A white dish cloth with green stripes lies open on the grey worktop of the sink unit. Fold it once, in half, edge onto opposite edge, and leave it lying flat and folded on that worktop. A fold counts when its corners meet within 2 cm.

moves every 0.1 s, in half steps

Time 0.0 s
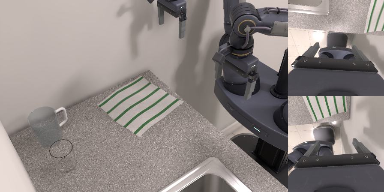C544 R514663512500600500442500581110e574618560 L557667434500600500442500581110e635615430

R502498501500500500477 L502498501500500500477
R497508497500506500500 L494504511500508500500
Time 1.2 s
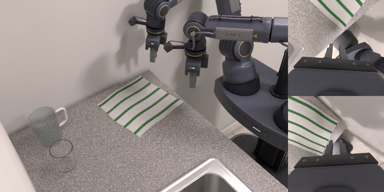C544 R496694507492600505526497597020e561618552 L530690465501600500526500597020e605622438

R460570505501568509500 L452574557501560503500
R463566508501568509500 L460578547502558501500
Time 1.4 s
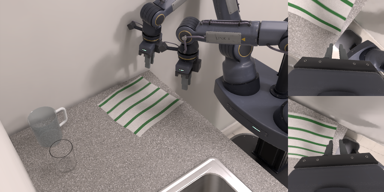C544 R491701507491599508548497587020e557619550 L525698470500600500546500589020e598626440

R466560511501564509500 L470578536500552500500
R473548509500554506500 L484568522499542502500
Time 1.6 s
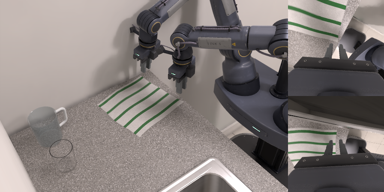C544 R488708508490599511567499575020e552620547 L522706474501600499561500579020e592629442

R480536508500542506500 L494556511501532503500
R490520505501524504500 L499532504502520501500
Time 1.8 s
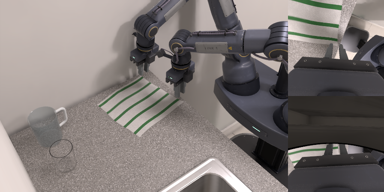C544 R486711509490599512576500565020e550621545 L521711475500600500569500573020e590631442

hold
R502500501500502500500 L502500501
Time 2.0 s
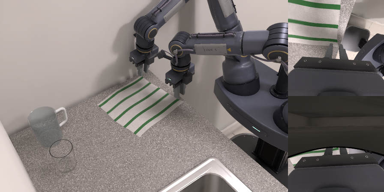C544 R486712509490599512577500564020e549621545 L521712475500600500571500571020e589632441

hold
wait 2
R503496499
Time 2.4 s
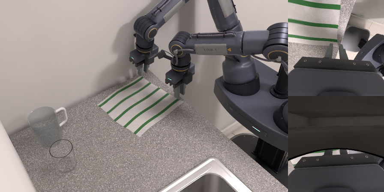C544 R485712509490599512577500564020e549621545 L521712475500600500570500571020e589632441

R504494499 L505496498
hold
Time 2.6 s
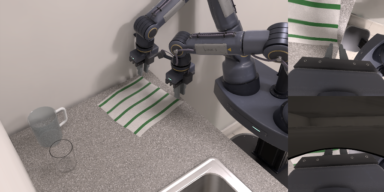C544 R486711509490599512577500564020e549621545 L521712474500600500570500571020e589632441

hold
hold
R503502499 L503502499
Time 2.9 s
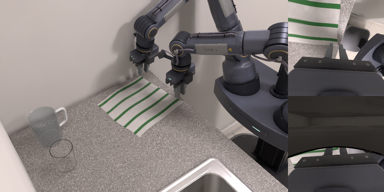C544 R486711509490599512577500564020e549621545 L521712474500600500570500571020e589632441

R503516497 L501516498
R501530496499502502500 L499530496
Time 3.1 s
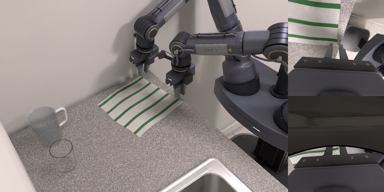C544 R486713509490599512577500564020e548621545 L521713474500600500570500571020e589632441

R501534498 L501534496
R501528498 L503530497
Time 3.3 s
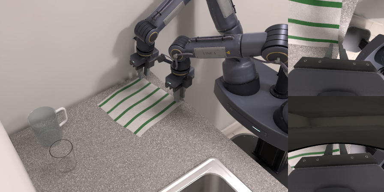C544 R485716509490599512578500563020e547622544 L521717474500600500570500571020e588633441

R502516501 L503518497
R502508501 L503510499
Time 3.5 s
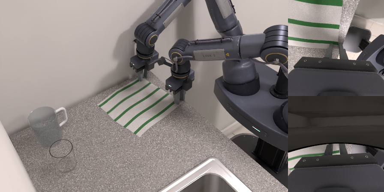C544 R485719509490599512578501563020e546622543 L521719474500600500570500571020e587634441

R504504501 L503504499
R502504501 L504506499
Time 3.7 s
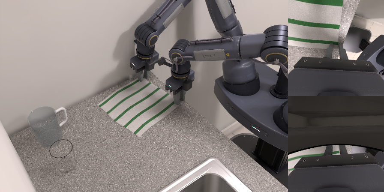C544 R485719509490599512578501563020e546622543 L521719474500600500570500571020e587634441

R502506501
R502506501500500500494 L503504499500500500491
R501504498 L501504498
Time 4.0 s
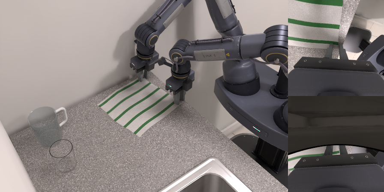C544 R485719509489599512578501563020e546622543 L521719474500600500570500571020e587634441

R499504497503500499490 L499506496500500500490
R498504495
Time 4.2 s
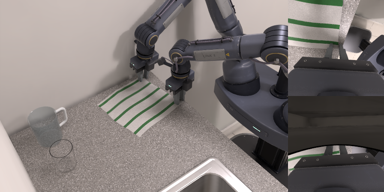C544 R485719509490599512578501563020e545623543 L521719474500600500570500571020e587634441

R498504495500500500480 L498504495
R499504496 L498504495500500500495
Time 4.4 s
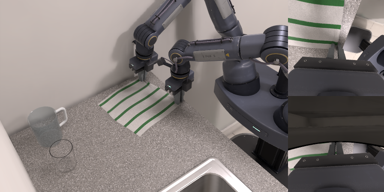C544 R484719508489599512578501563004e545623543 L520719473499600500570500571011e587634441

R499504497 L498504493500500500495
L499504496
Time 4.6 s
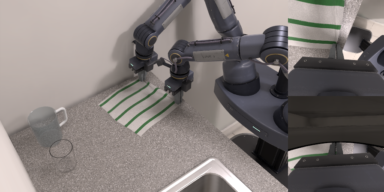C544 R484719508489599512578501563002e545623542 L520719473499600500570500571003e587634441

R501504498
hold
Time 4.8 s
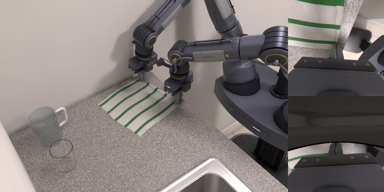C544 R484719508490599512578501563002e545623542 L520719472499600500570500571003e586634440

hold
R501484498 L501486496
R496464492 L496466492
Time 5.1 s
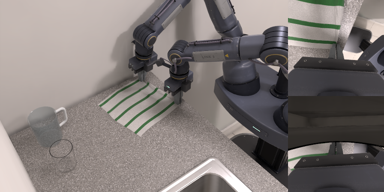C544 R484718508490599512578501563002e545623542 L519719472500600500570500571003e587634440

R487442483 L486442484499502502500
R477430470 L477430475499502504500
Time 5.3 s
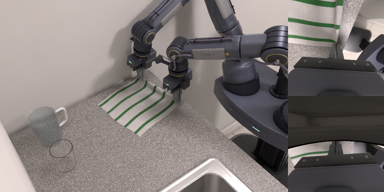C544 R482713506490599512578501563002e546623542 L518713471499600500570501571003e588633440

R463430457 L462430459501500504500
R449436441501498498500 L448436443501500504500
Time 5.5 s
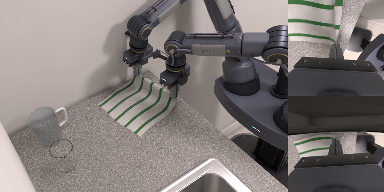C544 R479705502490599512578501563002e544623540 L514706467498600500571502571003e588633439

R440456431 L439456433499500504500
R433470427 L433470427499500504500
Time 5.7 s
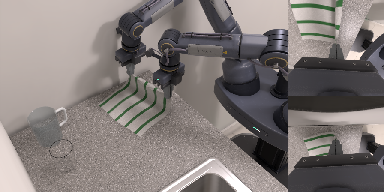C544 R472700495491599512577500563002e539626535 L508701460496600500571503571003e585636438

R436488430 L434490429499500504500
R441502434 L439502433501500504500
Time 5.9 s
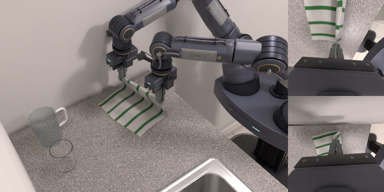C544 R465699488491599512577499563002e533630528 L500699453495600500571504571003e580641438

R448514443 L450514446499500504500
R459520453 L459520453499500504500
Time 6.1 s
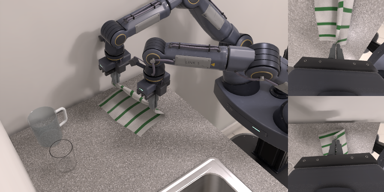C544 R459700482491599512577499563002e528635521 L494700447494600500570504571003e576646437

R479514475 L479514475
R495504492
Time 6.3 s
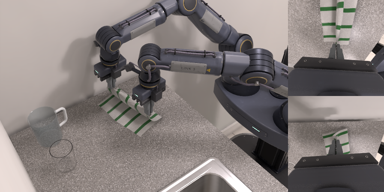C544 R456703478491599512577499563002e525638518 L491703444494600499571505571003e574650437

hold
hold
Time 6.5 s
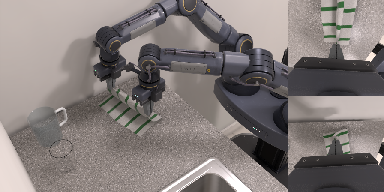C544 R456702478491599512577500563002e525638518 L492702444493600499571505571003e574650437

L503500499
hold
